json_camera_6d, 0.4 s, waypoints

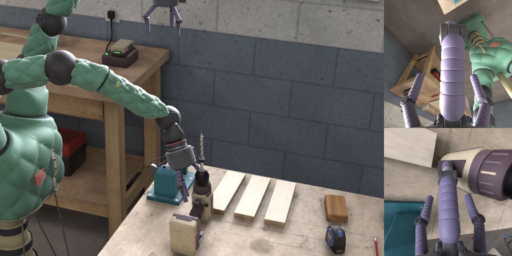R 2 202 1944, 31 95 10, 43 -5 -90, 71. L -85 -309 2060, -3 89 45, -32 42 -85, 102. Camera 1120, 2 -89 -45
{"right": {"position": [0.002, 0.202, 1.944], "rotation": [0.849, -0.318, 0.422, 0.431, -0.046, -0.901], "gripper": 0.071}, "left": {"position": [-0.085, -0.309, 2.060], "rotation": [0.948, 0.164, -0.271, -0.316, 0.417, -0.852], "gripper": 0.102}}

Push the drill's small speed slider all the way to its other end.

{"right": {"position": [0.004, 0.176, 1.938], "rotation": [0.896, -0.265, 0.356, 0.365, -0.018, -0.931], "gripper": 0.086}, "left": {"position": [-0.084, -0.309, 2.060], "rotation": [0.949, 0.163, -0.272, -0.316, 0.418, -0.852], "gripper": 0.102}}
